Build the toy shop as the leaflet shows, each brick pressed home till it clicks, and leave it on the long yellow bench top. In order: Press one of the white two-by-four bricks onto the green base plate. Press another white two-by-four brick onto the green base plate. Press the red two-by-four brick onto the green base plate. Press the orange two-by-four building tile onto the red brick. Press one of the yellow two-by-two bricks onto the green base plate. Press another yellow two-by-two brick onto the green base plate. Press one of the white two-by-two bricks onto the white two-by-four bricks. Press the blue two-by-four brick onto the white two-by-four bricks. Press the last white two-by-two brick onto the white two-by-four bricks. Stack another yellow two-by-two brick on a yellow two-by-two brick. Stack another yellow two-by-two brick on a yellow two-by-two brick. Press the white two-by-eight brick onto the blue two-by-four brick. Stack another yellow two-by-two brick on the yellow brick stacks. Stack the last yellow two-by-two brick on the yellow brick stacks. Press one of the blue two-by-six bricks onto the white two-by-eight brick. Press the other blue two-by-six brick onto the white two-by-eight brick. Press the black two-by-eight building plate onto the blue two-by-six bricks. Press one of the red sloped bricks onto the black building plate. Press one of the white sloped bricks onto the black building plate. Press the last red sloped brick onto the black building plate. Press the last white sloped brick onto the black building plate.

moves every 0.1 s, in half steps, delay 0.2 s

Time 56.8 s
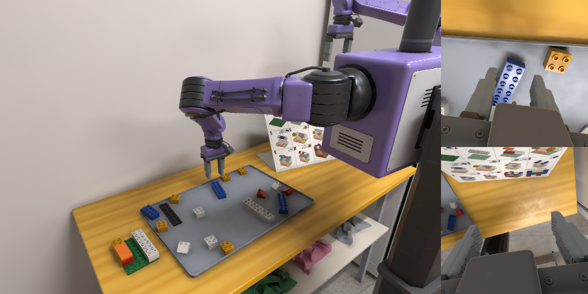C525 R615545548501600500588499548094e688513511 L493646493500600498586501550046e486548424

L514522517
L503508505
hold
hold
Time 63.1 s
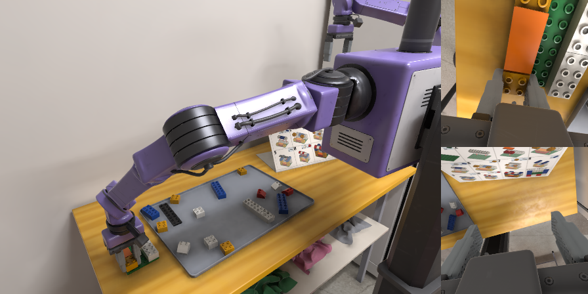C525 R615545548501600500588499548094e688513511 L434655390501600499579500562030e488547357

L500506500
hold
hold
hold
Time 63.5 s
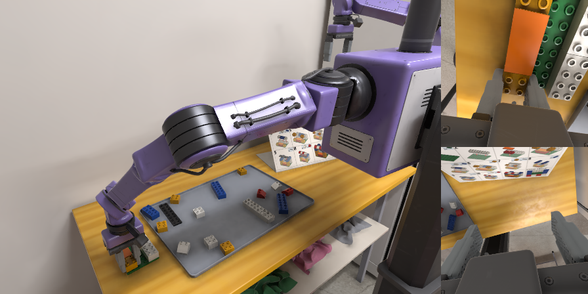C525 R615545548501600500588499548094e688513511 L434656390501600499579500562030e487546358

L502498499
L500496500
L501496502
hold
hold
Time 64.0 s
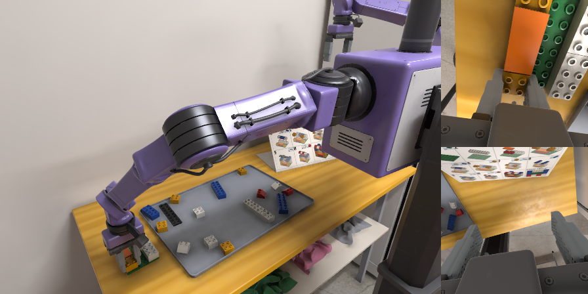C525 R615545548501600500588499548094e688513511 L434655390501600499579500562030e487547357

L500500500
L500504500
L500506500
L500506500
hold
